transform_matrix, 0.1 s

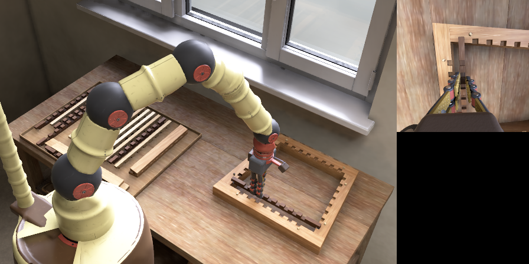R 551 -273 66, 0 0 -100, 100 -2 0, 13. Base. Camera -485 -761 1388, 59 43 -68, 58 -81 0
matrix: 0.015 1.000 -0.005 0.551 1.000 -0.015 -0.001 -0.273 -0.001 -0.005 -1.000 0.066; gripper: 0.013
base: 0.000 0.000 0.000

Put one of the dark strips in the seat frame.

matrix: 0.015 1.000 -0.005 0.551 1.000 -0.015 -0.002 -0.273 -0.002 -0.005 -1.000 0.066; gripper: 0.009
